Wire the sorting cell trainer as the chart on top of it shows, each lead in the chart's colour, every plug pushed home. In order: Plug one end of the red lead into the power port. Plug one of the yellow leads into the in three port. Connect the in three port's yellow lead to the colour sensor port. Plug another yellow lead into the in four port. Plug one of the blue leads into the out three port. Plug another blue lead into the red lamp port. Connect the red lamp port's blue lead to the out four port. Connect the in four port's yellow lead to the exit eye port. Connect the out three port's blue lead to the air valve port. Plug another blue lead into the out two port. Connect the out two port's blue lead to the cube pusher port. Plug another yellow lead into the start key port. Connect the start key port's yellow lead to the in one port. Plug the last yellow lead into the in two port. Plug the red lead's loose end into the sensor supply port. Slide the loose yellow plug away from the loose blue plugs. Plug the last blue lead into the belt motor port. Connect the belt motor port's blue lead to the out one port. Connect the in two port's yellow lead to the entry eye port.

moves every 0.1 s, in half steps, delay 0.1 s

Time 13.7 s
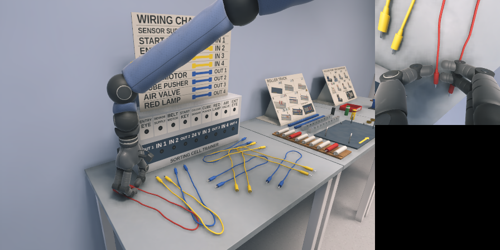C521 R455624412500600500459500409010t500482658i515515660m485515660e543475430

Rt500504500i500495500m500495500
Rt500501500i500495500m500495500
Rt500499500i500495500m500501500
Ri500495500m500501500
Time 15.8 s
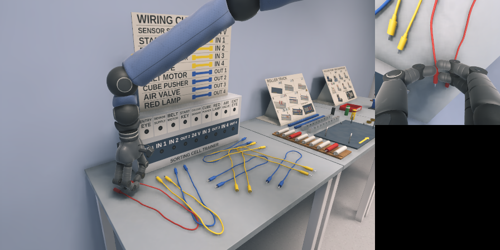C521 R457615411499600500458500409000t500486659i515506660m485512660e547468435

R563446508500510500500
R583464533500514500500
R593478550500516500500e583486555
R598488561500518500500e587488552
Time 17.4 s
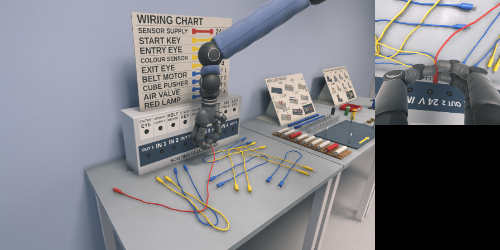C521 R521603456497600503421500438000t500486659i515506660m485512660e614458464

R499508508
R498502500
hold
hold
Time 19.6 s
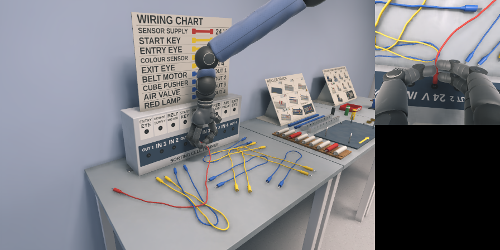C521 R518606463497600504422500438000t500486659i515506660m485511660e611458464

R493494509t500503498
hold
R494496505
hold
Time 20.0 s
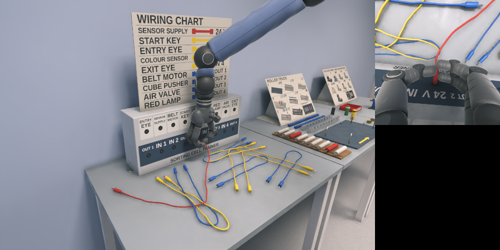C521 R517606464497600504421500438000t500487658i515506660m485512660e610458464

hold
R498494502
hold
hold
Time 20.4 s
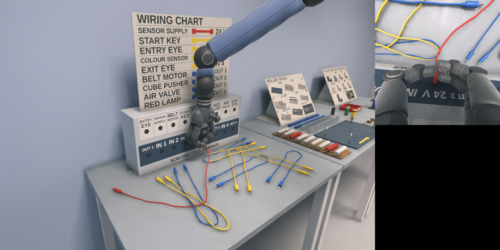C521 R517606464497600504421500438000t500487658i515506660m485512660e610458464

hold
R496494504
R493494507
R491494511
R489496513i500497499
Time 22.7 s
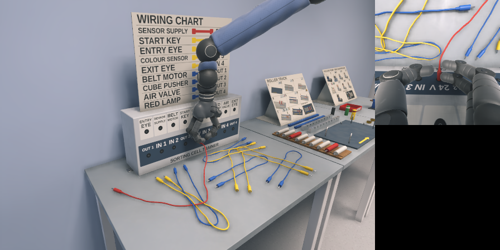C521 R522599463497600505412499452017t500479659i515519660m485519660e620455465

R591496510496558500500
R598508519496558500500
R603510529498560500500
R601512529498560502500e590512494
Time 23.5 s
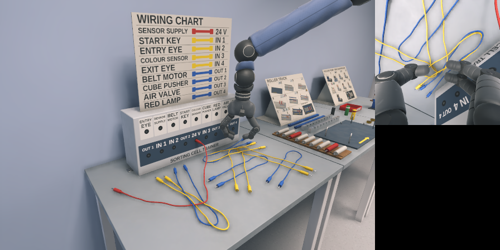C521 R563602472498600503407497536032t500472659i515527661m485526660e660458463

R599512527500558502500
R595514528500558502500
R579516533500558502500e559502483
R560520537500556502500e533506489
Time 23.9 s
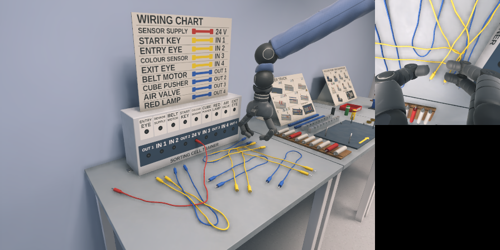C521 R583605479498600503431496572032t500472659i515527661m485526660e676460459

R529522535502548502500e504512498
R511524529502538502500e488510503
R498520518500522502500e484514503
R497512510500512500500e486512503
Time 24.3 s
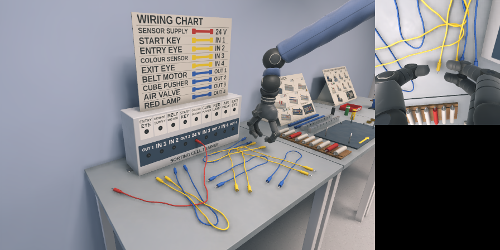C521 R589611487498600504457495590032t500472659i515527661m485526660e676461459

R500506502e490504503
R498500498e492502503
R498496498502500502500
hold
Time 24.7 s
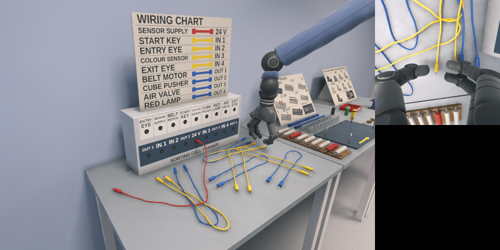C521 R589613488498600504460495592032t500472659i515527661m485526660e675462459

R500496498500500500500
hold
hold
hold
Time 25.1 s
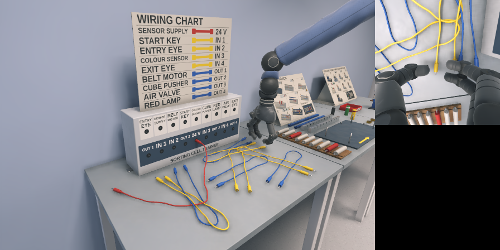C521 R588613488498600504460495592032t500472659i515527661m485526660e675462459

R500504496t500507500i500494500m500495500
R497512494502502500500
R495522494m500495500
R493528495502502500500t500503500i500494500m500495500
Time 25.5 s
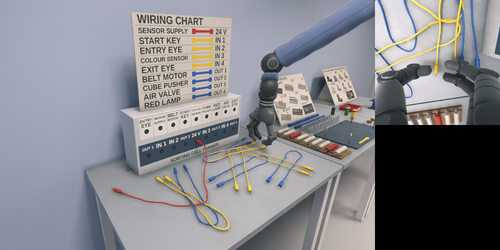C521 R588615487498600505461495592021t500478659i515522661m485522660e673463459

R496530496500502500500t500502500m500496500
R498526496t500502500
R500522496t500499499i500499499
R500516496t500501499i500497499m500497499
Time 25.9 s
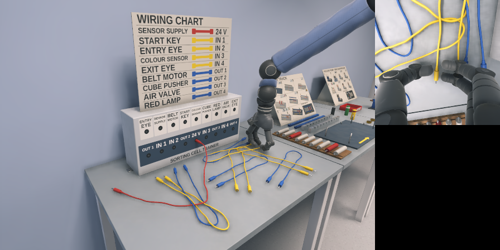C521 R587622487498600505462495592016t500480659i515517660m485518660e670466460

R500510498t500500499i500499500m500499500
R500506498t500503499i500498499m500498499
Rt500502500i500501500m500501500
Rt500501501
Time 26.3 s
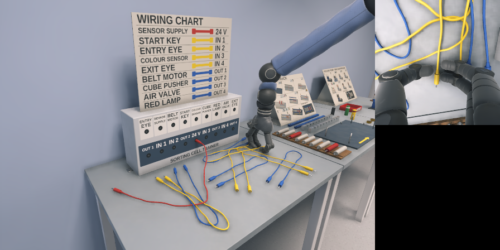C521 R587624487498600505462495592012t500482657i515516660m485517659e669467460

Rt500503502i500496501m500497501
Rt500504501m500496500
Rt500504501i500495500m500495500
Rt500503501i500495500m500495500
R502500498t500503501i500495500m500495500
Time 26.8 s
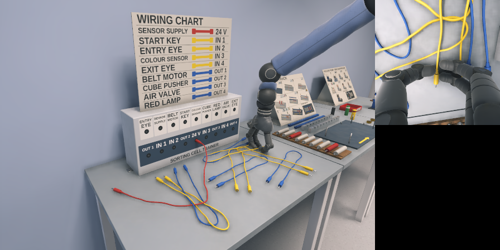C521 R587624487498600505462495592005t500486658i515512660m485513660e669467460

Rt500498501i500495500m500501500
Ri500494500
Ri500494499
Rt500499501i500498500m500499500
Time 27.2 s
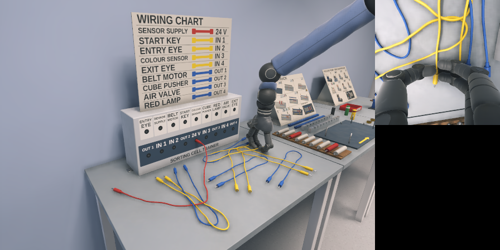C521 R587624487498600505462495592003t500485658i515507660m485514660e669467460

Rt500502500i500499499m500497499
Rt500505499i500498498m500495498
Rt500506497i500496497m500494497
hold
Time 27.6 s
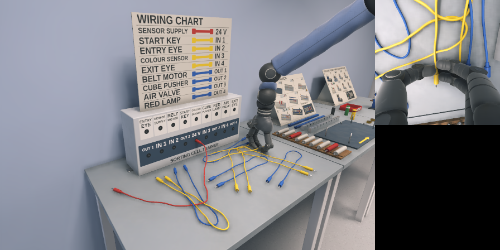C521 R587624487498600505462495592001t500486658i515506660m485512660e669467460

Rt500505498
hold
hold
Rm500495498
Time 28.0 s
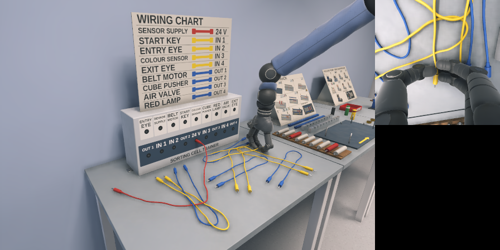C521 R587624487498600505462495592000t500487657i515506659m485512660e669467460

hold
hold
hold
hold
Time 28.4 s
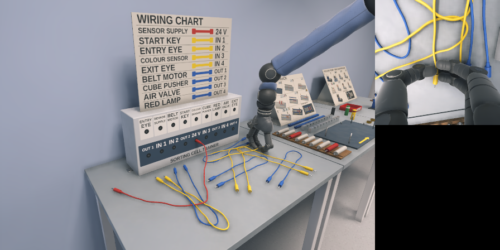C521 R587624487498600505462495592000t500487657i515506659m485512660e669467460

hold
hold
hold
hold
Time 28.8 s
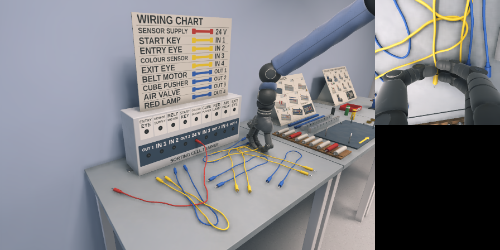C521 R587624487498600505462495592000t500487657i515506659m485512660e669467460

hold
R500494498t500506497i500495497m500494497
R500488498t500509496i500493496m500492496
R498476496500498500500t500509495i500492496m500491496
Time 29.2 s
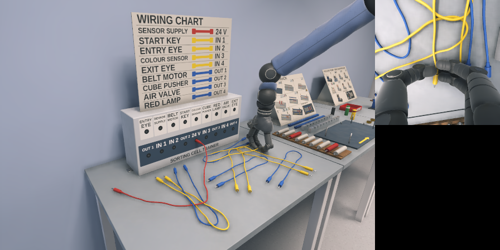C521 R587624487498600505462495592000t500488657i515506659m485512660e670467460

R493462493500492500500
R485450489500480500500t500509495i500492496e500480502
R474442484500468498500
R462442477500454498500i500492496m500491495
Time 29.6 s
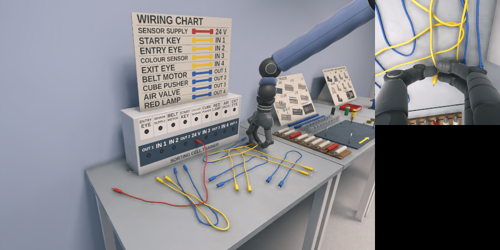C521 R585616486497600505453495588000t500488657i515505659m485511660e671463460

R451448470500444496500
R443456469500440496500
R437466466500440496500e447486515
R432474462500440498500
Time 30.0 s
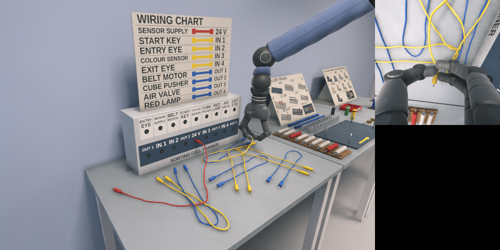C521 R574606480498600504422496562000t500488657i515505659m485511660e665459462

R428478458500440498500
R428482458500440496500
R428484458502440496500
R426484459502438498500e424494509
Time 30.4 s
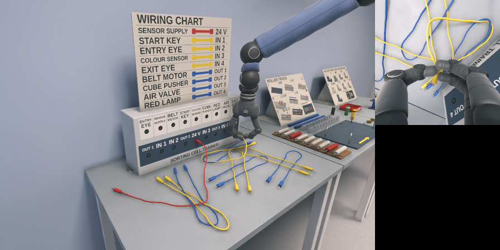C521 R559602472498600503403497523000t500488657i515505660m485511660e651458464

R428484460502438498500e428488509
R428484464502440500500e432488506
R433490468502440500500e436494504
R438492484502442500500
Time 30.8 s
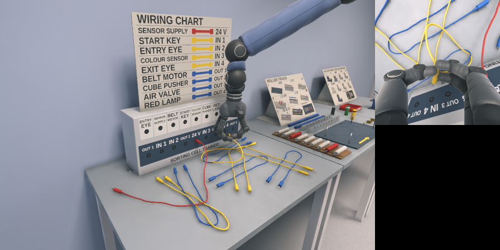C521 R544600465497600504402498478000t500488657i515505659m485511660e637455466

R448508499502446498500
R461516512502454500500
R475522514502466500500
R489518511500480500500
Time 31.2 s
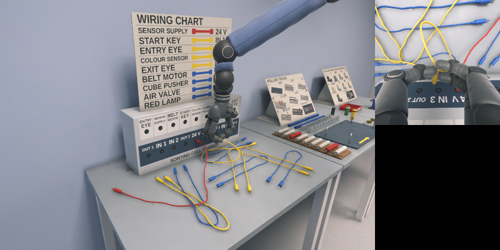C521 R534603465497600504417500444000t500488657i515505659m485511660e627456466

R494510505500490500500
Rt500506497i500494497m500493497
R500500496502498502500t500504498i500497498m500495498
hold
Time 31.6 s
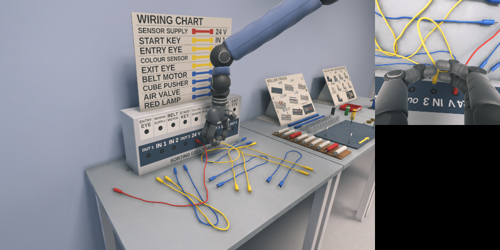C521 R533605466497600503421500438000t500488658i515505660m485511660e626457465

Rt500504498
R500496498
hold
hold
hold
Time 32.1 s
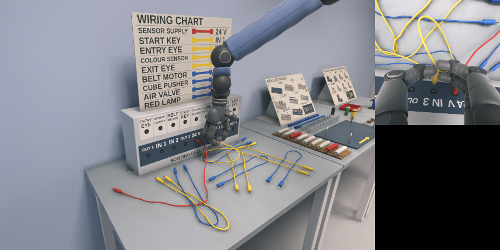C521 R533605466496600504421500438000t500488658i515505660m485511660e626457465

R500496498500498500500
R498496502500496500500
R497496506502496500500
R495496507502496500500
R495496507502494502500
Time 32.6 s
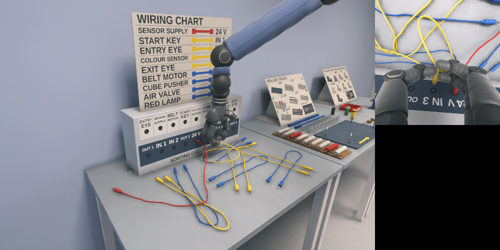C521 R532605467496600504423500436000t500488658i515505660m485511660e625457465

R497496506502494502500
R499496506502494500500
R496494504502494500500
R494496505
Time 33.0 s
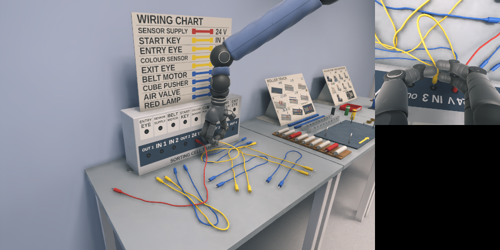C521 R531605469495600505426500433000t500488658i515505660m485511660e625457465

R496500504e490500499
R496504504
R494500505
R497498506
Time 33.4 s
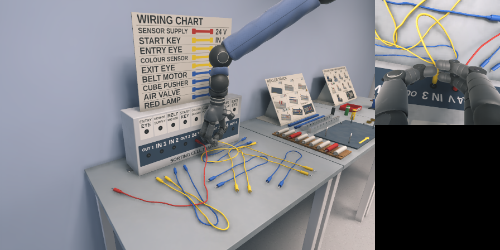C521 R530606471495600505427500432000t500488658i515505660m485511660e623456465

R497494508
R497496508t500505498i500495498
R495496509t500506497i500495497m500493497
R494496505t500507496i500494496m500492496
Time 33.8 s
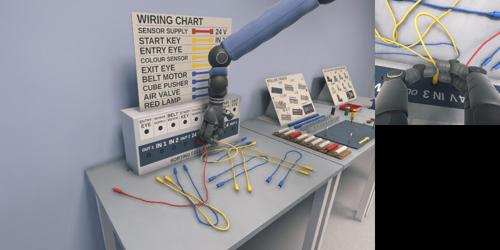C521 R530606472495600506427500432000t500488658i515505660m485512661e623456465

R494496505t500508496i500493496m500491496
Rt500509495i500492495m500490495
R500496498t500510495
R500496496t500510494
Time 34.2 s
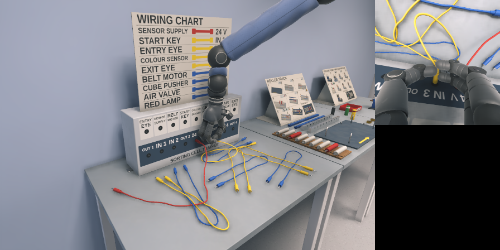C521 R529606473495600506427500432000t500488658i515505660m485511661e623457465

R500496498500500500500i500491495
Rt500508496i500493496m500491496
Rt500507496m500492496
hold
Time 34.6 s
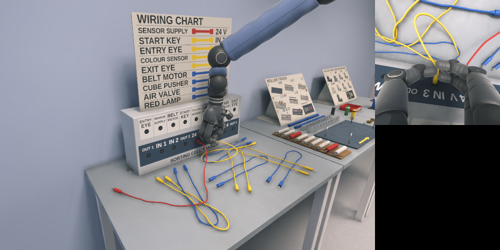C521 R529606473495600506427500432000t500488658i515505660m485511661e623457465

Rt500504497i500496497m500494497
R498496498t500502499i500497499m500496498
R496494498
R494494503
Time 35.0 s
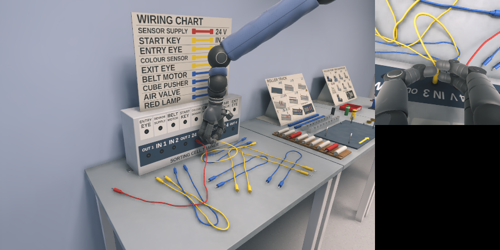C521 R529606473495600506427500432000t500488658i515505661m485511661e623457465

R493494507i500497498
R489494509
R487494511
R487494513t500504498i500496498m500495498
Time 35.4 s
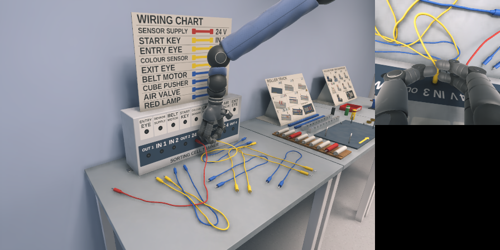C521 R528606474495600506427500432000t500487658i515505661m485511661e622457465

R489496511
Rt500505497i500495497m500494497
hold
Rt500506497m500493497
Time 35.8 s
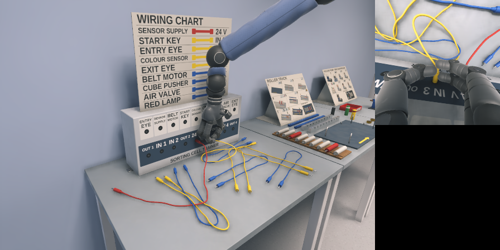C521 R528606474496600505427500432000t500488658i515505661m485512661e621457465

hold
Rt500507496i500495496
R491494507t500503498i500500498m500496498
R492494505t500497499i500507499m500502499
R494494503t500494501i500512500m500505500
R496494500t500493501i500512500m500506500
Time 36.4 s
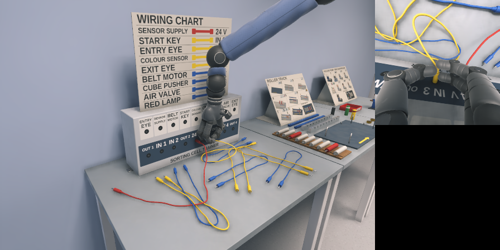C521 R528606474495600506427501432002t500486658i515508660m485513660e621457465

R500492496t500494501i500510500m500505500
R503488492t500497500i500504500m500502500
R505478489500502500500t500499500i500501500
R507472487500508500500t500501500i500499500
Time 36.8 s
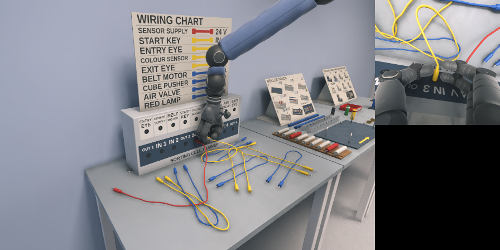C521 R528605474495600506427500432016t500480659i515519660m485518660e622456465

R514468483498518498500
R524468478495528494500t500496500i500504500m500505500
R538472480493542493500t500487500i500513500m500514500e516492501
R551480483493552493500t500481504i500521508m500521507
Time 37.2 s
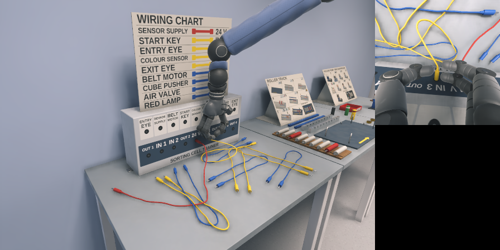C521 R532599471498600504417501444018t500479659i515520660m485520660e627454466

R562492494491556495500t500480513i500524518m500524517
R571502504491556495500t500483516m500517516
R573504511489556495500t500490513
R573506511489558495500i500502503m500502503
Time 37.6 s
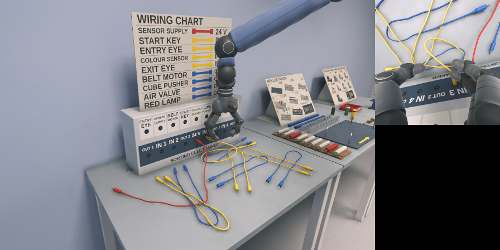C521 R545598471502600498402502482068t500455673i515546677m485546676e638456465

R572508514490558497500e562512496
R574510513490558499500e566510494
R574508513490558501500t500499499
R576506513488558501500
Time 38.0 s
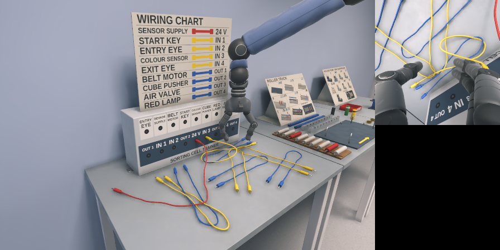C521 R560600474501599490403504524071t500453677i515547678m485546678e653458464

R575512511488556503500t500499500
R566510516490556505500
R550514520490556505500
R534518523490556505500e541510488
